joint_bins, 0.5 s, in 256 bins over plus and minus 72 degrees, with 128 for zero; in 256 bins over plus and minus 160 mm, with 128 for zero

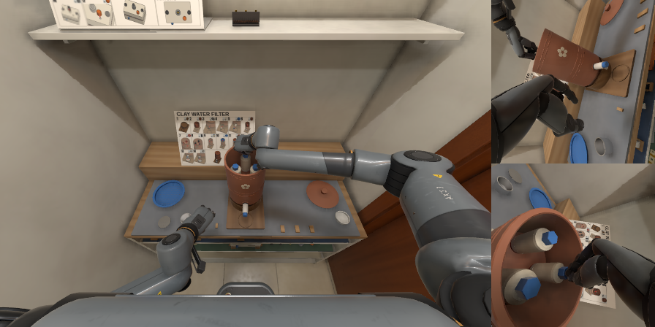R joints 62 44 -80 99 35 -41 9, 635 -4 353, 47 -20 -86, 33 94 -3, 0, tips 14 44 123, 24 49 124, 6 44 71, -13 40 63. L joints -17 55 -52 130 -34 -52 41, 365 165 253, 34 30 -89, -81 58 -12, 20, tips 17 -21 124, 26 -72 125, 6 -44 74, -13 -40 66. Torso joints 926. Base. Head 0 50. Camera 127 0 877, 64 0 -77, 0 -100 0

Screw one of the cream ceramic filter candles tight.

128 126 128 126 128 128 128 0 127 122 130 129 133 131 128 129 125 128 129 125 128 128 128 128 128 128 128 54 128 128 128 128 128 128 128 128 128 128 128 128 128 128 128 128 128 128
